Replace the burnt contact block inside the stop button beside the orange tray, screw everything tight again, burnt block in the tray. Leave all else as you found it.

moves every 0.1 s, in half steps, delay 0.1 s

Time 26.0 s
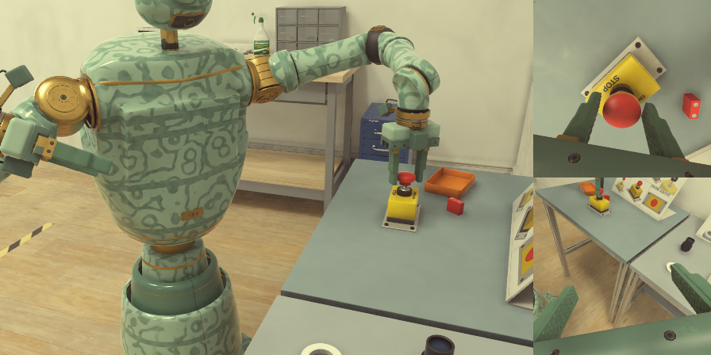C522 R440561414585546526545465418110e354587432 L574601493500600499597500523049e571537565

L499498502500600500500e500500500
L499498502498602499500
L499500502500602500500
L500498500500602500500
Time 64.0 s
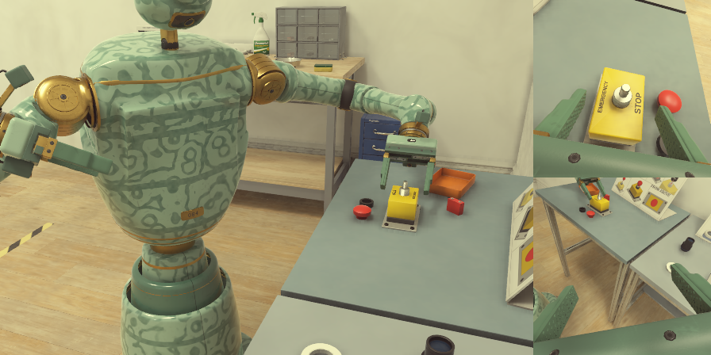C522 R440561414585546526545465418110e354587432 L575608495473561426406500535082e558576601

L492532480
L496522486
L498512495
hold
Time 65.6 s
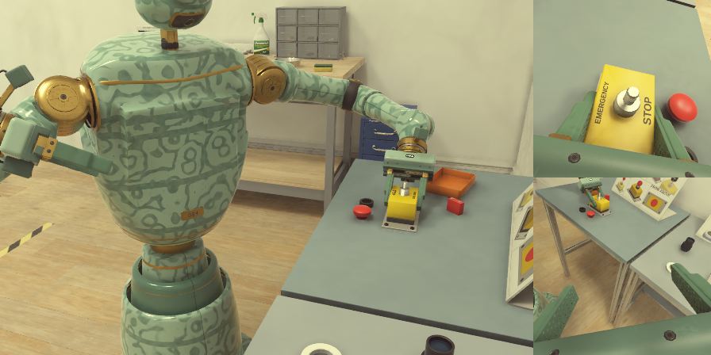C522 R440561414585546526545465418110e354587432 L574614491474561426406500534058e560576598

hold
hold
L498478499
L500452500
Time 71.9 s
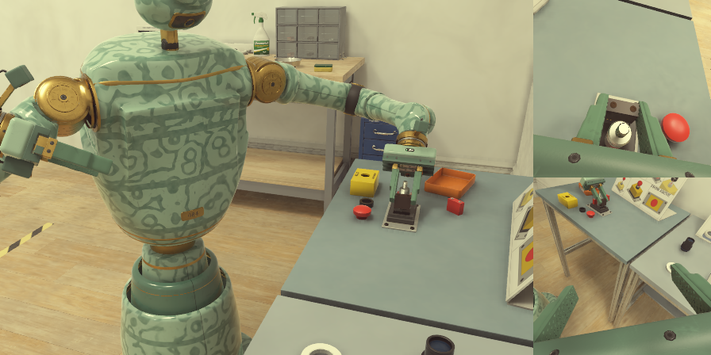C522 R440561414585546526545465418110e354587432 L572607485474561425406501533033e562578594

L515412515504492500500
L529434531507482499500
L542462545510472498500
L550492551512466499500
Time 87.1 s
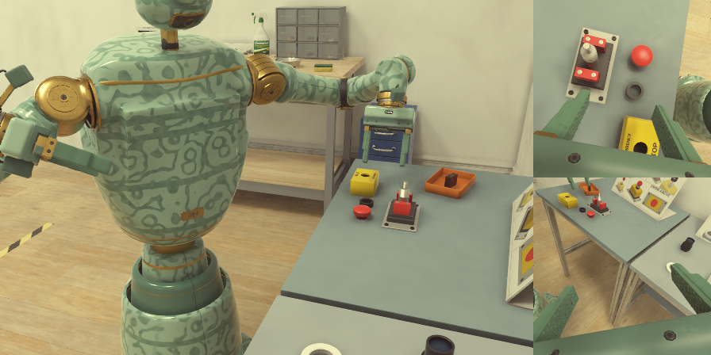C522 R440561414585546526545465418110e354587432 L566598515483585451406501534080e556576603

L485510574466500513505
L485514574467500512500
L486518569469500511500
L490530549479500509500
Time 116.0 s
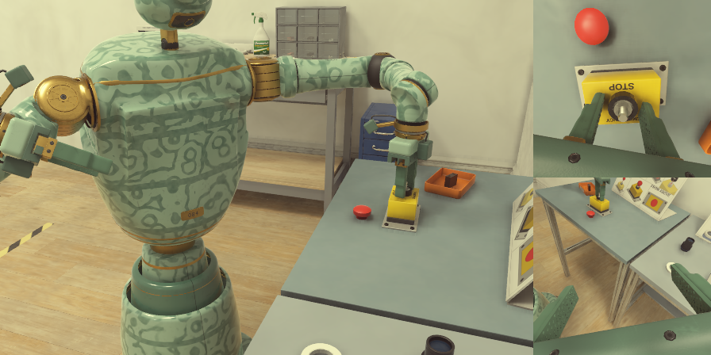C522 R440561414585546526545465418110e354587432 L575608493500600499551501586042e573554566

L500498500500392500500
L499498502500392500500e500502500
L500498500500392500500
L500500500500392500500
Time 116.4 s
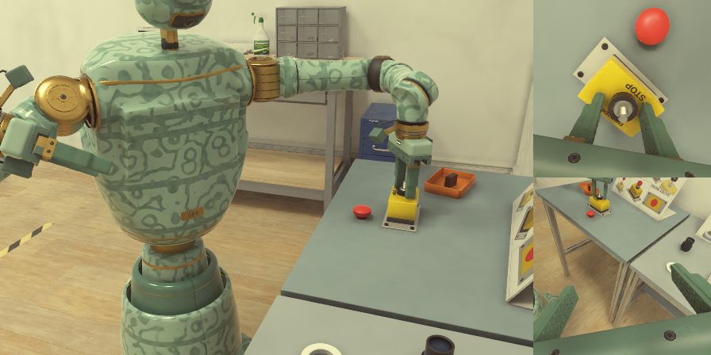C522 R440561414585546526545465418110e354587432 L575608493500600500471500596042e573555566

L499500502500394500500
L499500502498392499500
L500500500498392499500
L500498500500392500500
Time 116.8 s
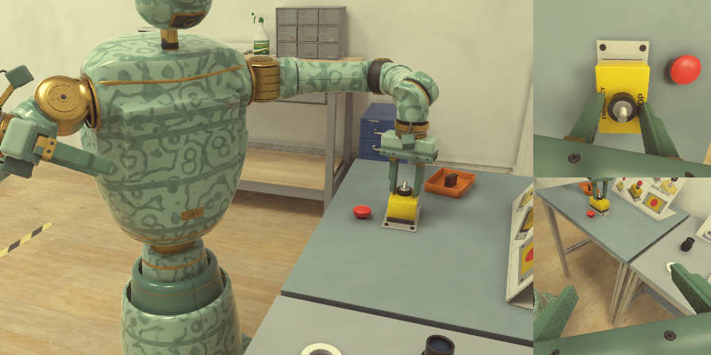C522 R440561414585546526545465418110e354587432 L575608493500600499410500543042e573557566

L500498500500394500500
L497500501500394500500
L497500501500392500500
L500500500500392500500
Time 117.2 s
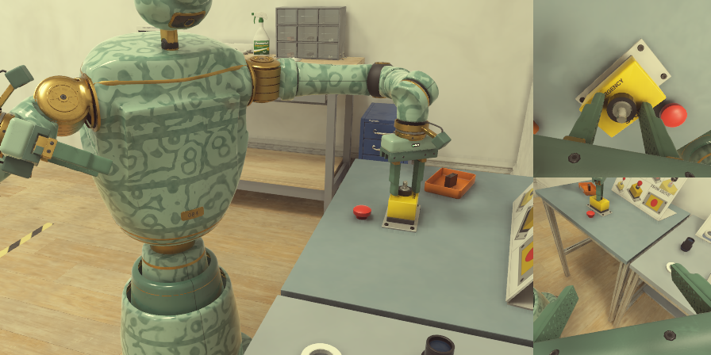C522 R440561414585546526545465418110e354587432 L575608493500600499407499464042e573560566

L500500500500392500500
L499498502500392500500
L499498502500394500500
L500500500500392500500
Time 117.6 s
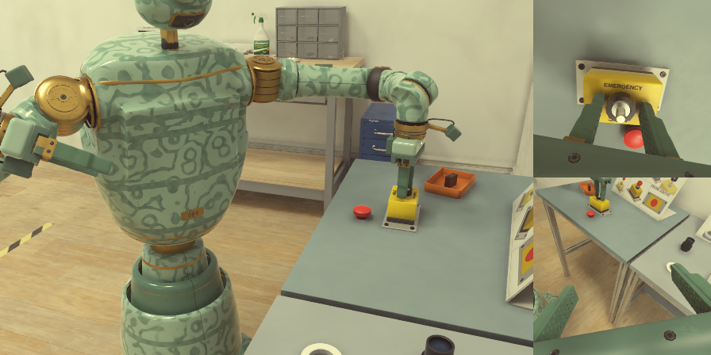C522 R440561414585546526545465418110e354587432 L575608493500600499464499407042e573562566

L500500500500392500500
L497500501502392501500e500506496
L497498501502392501500
L500498500500392500500
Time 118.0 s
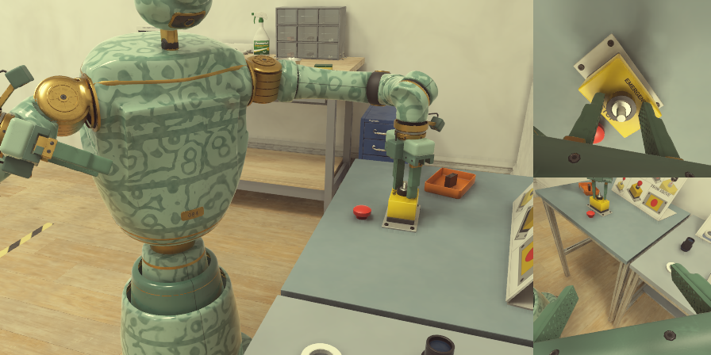C522 R440561414585546526545465418110e354587432 L575608493500600499544499410042e573565565

L500500500500392500500
L499500502500392500500
L499500502500394500500
L500500500500394500500
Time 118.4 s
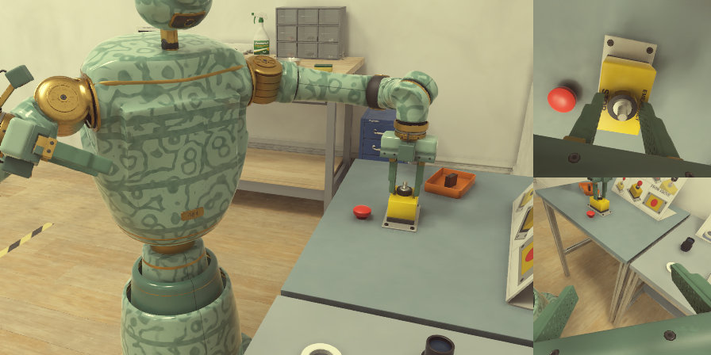C522 R440561414585546526545465418110e354587432 L575608493500600499596500472042e573568564

L500498500500400500500
L499498502500438500500
L499500502
L500500500500498500500
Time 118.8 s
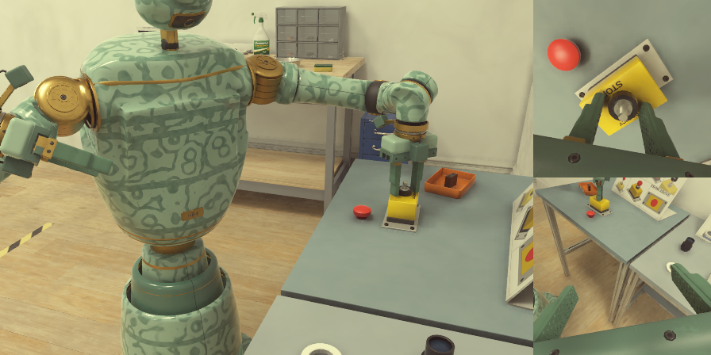C522 R440561414585546526545465418110e354587432 L575607493500600499592500538042e572571564

L500500500500500500477
hold
hold
L497498501
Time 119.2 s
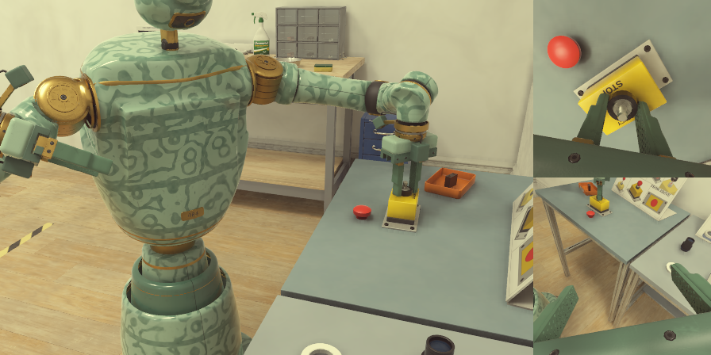C522 R440561414585546526545465418110e354587432 L575608493500600499592500539032e572571563

L497498501499508502500
L497498501500546500500
L497498501500588500500
L497498501500606500500
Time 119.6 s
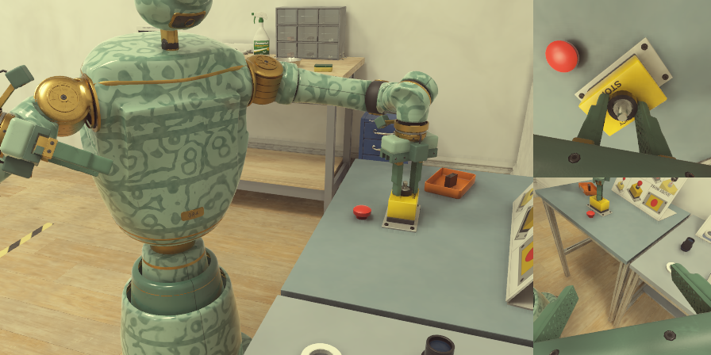C522 R440561414585546526545465418110e354587432 L575608493500600499597500525032e572570564

L499498502500608500500
L499498502500608500500
L499498502500608500500
L500498500500606500500
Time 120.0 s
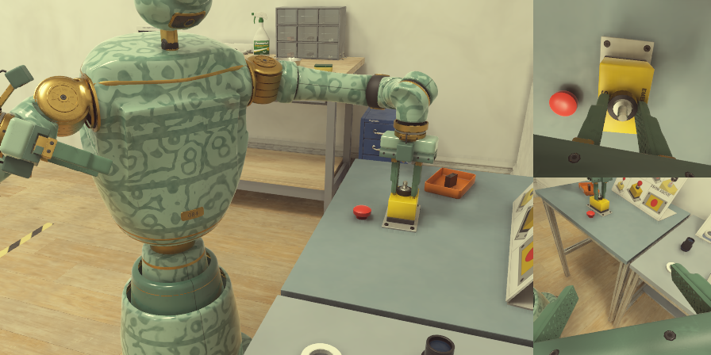C522 R440561414585546526545465418110e354587432 L575608493500600499584500446032e573566565

L502498501500606500500
L502498501500608500500
L503498499501606498500
L503498499500608500500
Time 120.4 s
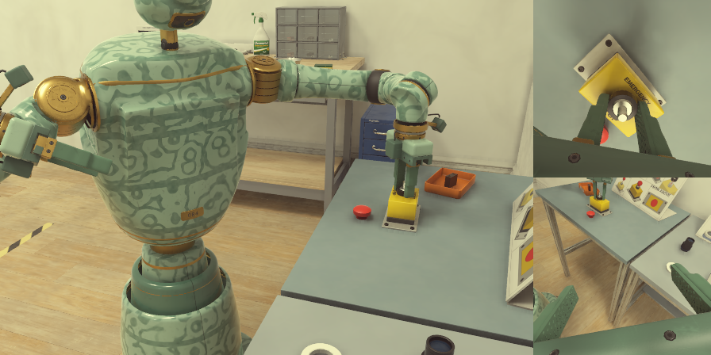C522 R440561414585546526545465418110e354587432 L575608494499600499518499402032e573563565

L503498499500608500500
L503498499498606499500
L502498496498606499500
L502498496498608499500
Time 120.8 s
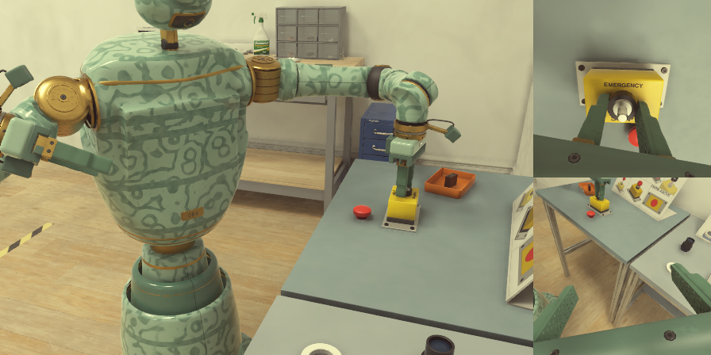C522 R440561414585546526545465418110e354587432 L575608494499600500440499420032e573561566

L502498496498608499500
L500498496498608499500
L500498496497608501500
L500498496497608501500
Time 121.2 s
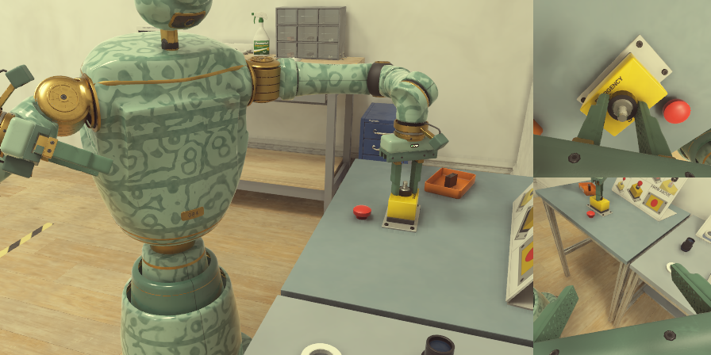C522 R440561414585546526545465418110e354587432 L575608494500600500401500489032e573558566

L500498496497608501500
L497498496499608502500
L497498496499606502500
L497498496499608502500
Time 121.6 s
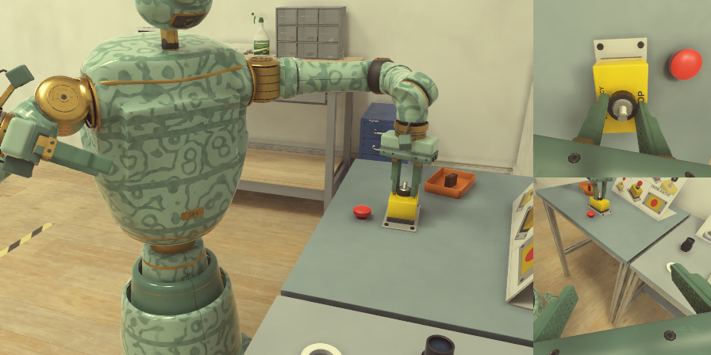C522 R440561414585546526545465418110e354587432 L575608494500600500425500566032e573556566

L497498496499608502500
L500498500500610500500
L501498498500610500500
L501498498500612500500
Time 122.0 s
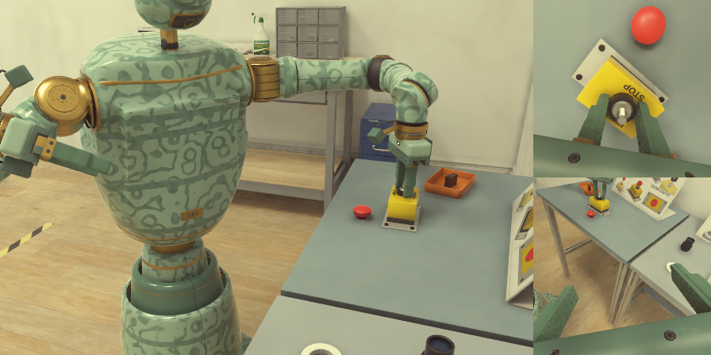C522 R440561414585546526545465418110e354587432 L575608494500600499496500600032e573555566

L501498498500604500500
L498500499500562500500
L498500499500524500500
hold
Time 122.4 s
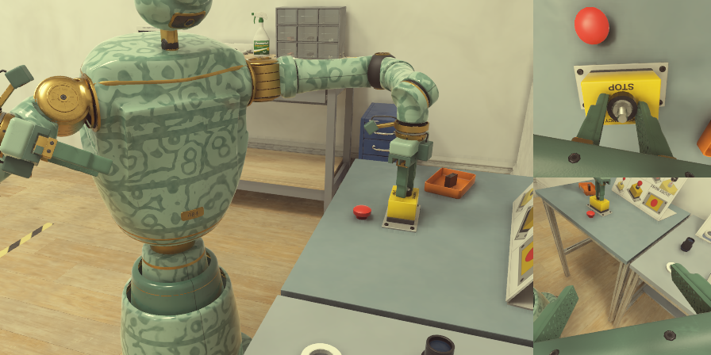C522 R440561414585546526545465418110e354587432 L575608493500600500559500581032e573553566

hold
L500500500500502500513
hold
hold
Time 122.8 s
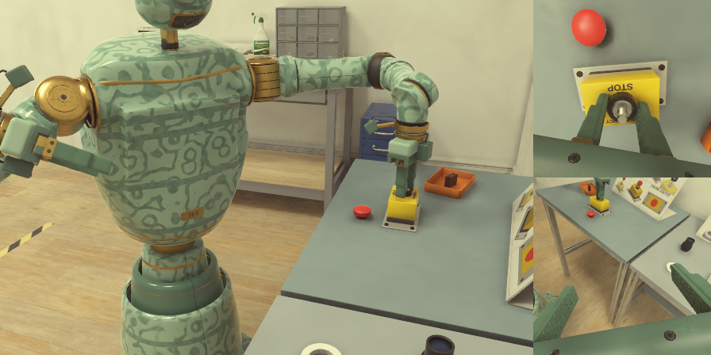C522 R440561414585546526545465418110e354587432 L575608493500600500561500579045e573553566

hold
L497494501
L493480501498496499500
L487466500498490499505
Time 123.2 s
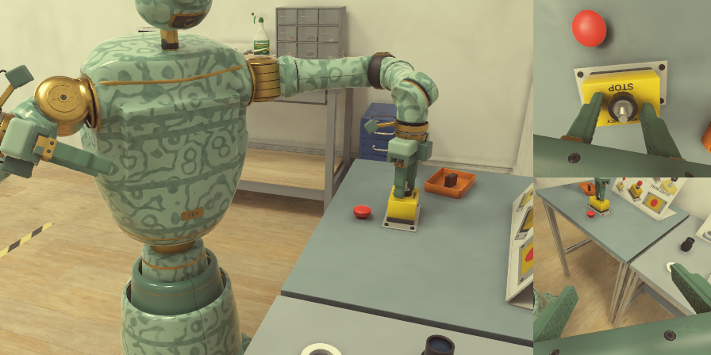C522 R440561414585546526545465418110e354587432 L574607493500600500561500579045e573553565

L472470501500478500500
L461484502500470500503
L456494501500466500500
L457498500500466500503
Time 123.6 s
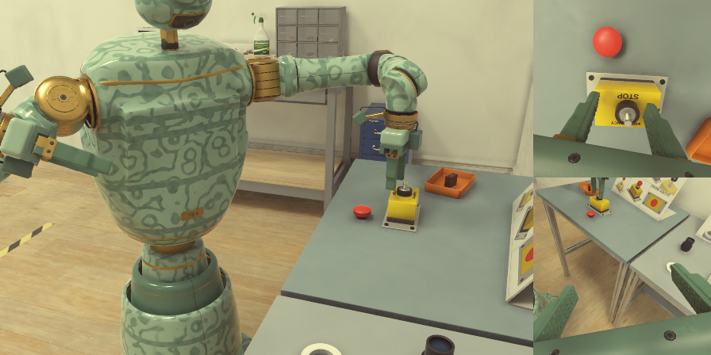C522 R440561414585546526545465418110e354587432 L568602493500600499546501589053e573552566

L455502499499466502500
L454502501499466502503
L454508501500466500500
L457514500500468500500
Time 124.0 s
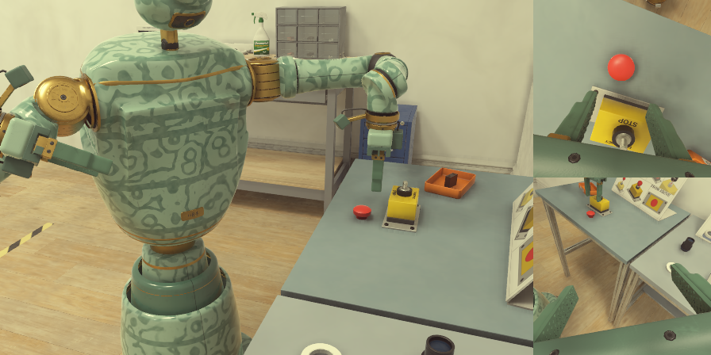C522 R440561414585546526545465418110e354587432 L558603493500600499521501598059e574553564

L470526502499476502500
L481534501499486502500
L492522502
L497506501
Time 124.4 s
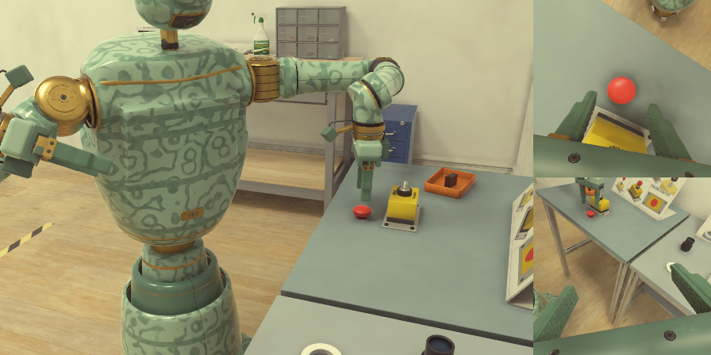C522 R440561414585546526545465418110e354587432 L552609493500600499505501600059e574556563

L500500500500500500500
hold
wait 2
L499518502500496500497e500500500
L500536500500492500495
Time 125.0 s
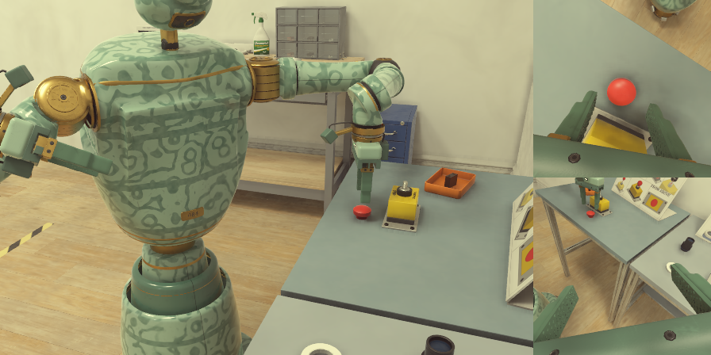C522 R440561414585546526545465418110e354587432 L552609493500600499505501600059e574556563

L501542498500490500500
L498542499500492500500
L498534499498494499500
L500524500498494499500
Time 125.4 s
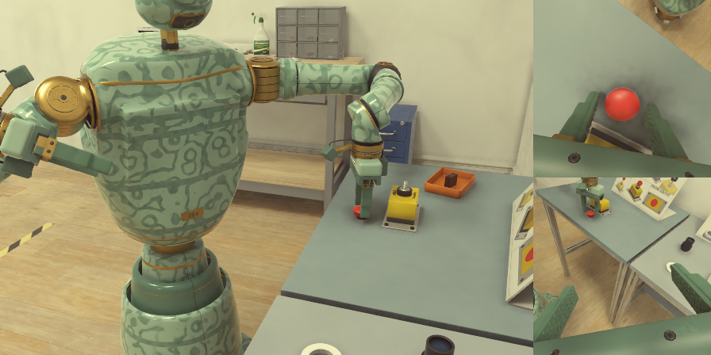C522 R440561414585546526545465418110e354587432 L552619493500600500498500600054e574559562

L499512502
hold
hold
L500498500500500500472
hold
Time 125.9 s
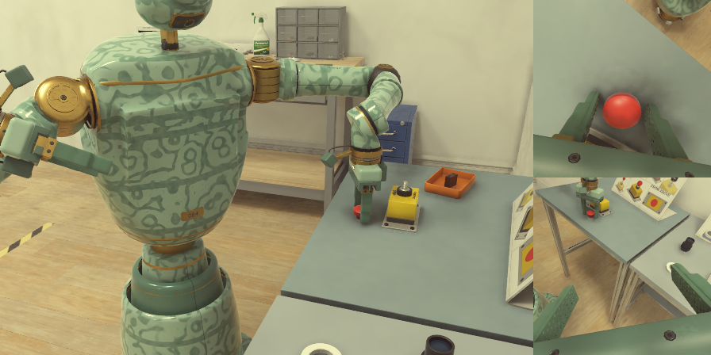C522 R440561414585546526545465418110e354587432 L552621493500600499496501600054e574560562

hold
hold
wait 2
L500480500
L504456502500498500500
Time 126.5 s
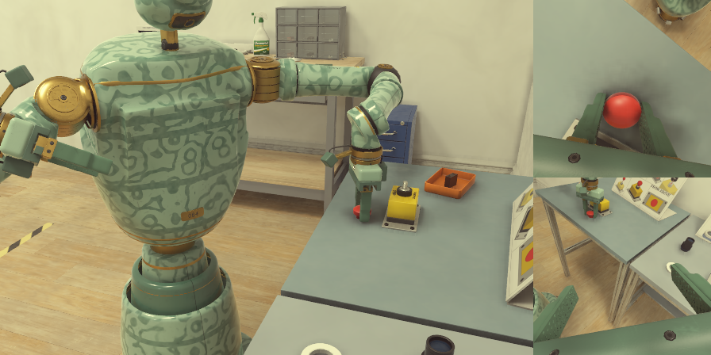C522 R440561414585546526545465418110e354587432 L552621493500600499496501600038e574560562

L512440502500488500500
L524434502500478500500
L536442501502470501500
L540454501502466501500
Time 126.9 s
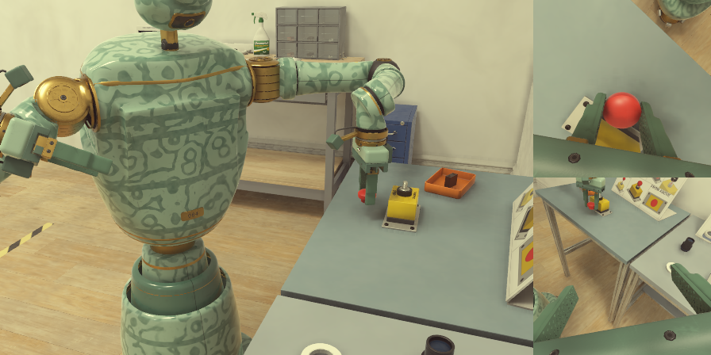C522 R440561414585546526545465418110e354587432 L555609493500600499487501599038e574556563

L540462501500466500500
L538466502500466500500
L540466501501464498500
L540468501501464498500
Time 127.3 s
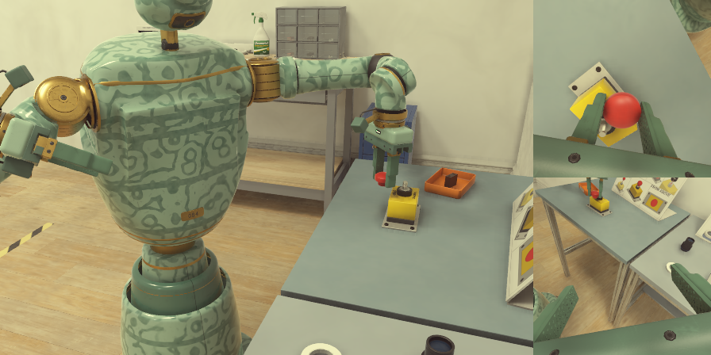C522 R440561414585546526545465418110e354587432 L564600493499600499462501592038e574553565

L540474501500466500500
L538484502500468500500
L526506503501478498500
L513524500501488498500
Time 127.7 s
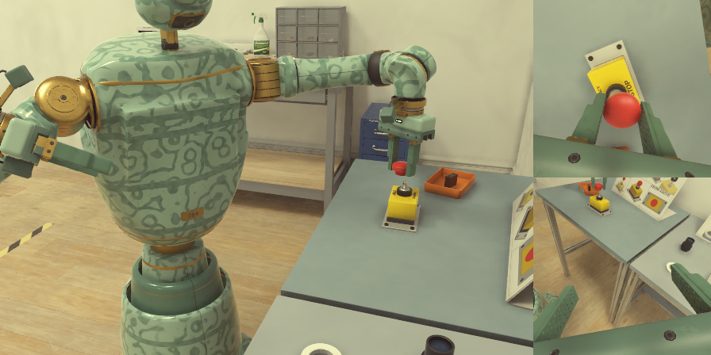C522 R440561414585546526545465418110e354587432 L573595493499600499439500579038e573552565

L504518500
hold
L499500502
hold
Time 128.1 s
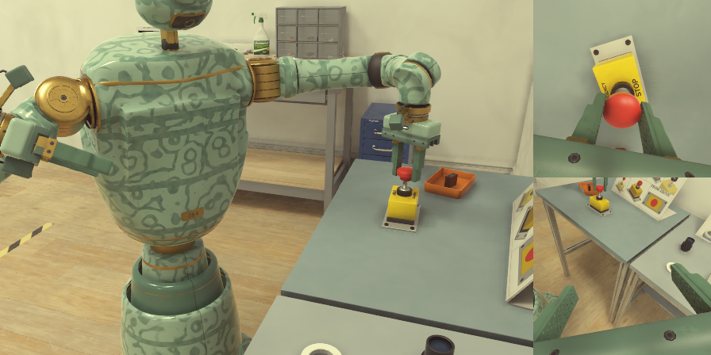C522 R440561414585546526545465418110e354587432 L575598493500600500435500576038e573553565

hold
L500502500
L499506502
L499508502
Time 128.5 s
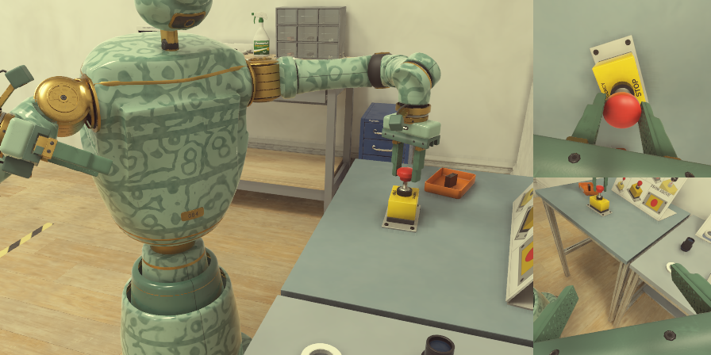C522 R440561414585546526545465418110e354587432 L575599493500600500435500576038e574553565

L500508500
L500510500
L499510502498506499500
L498506499497540501500
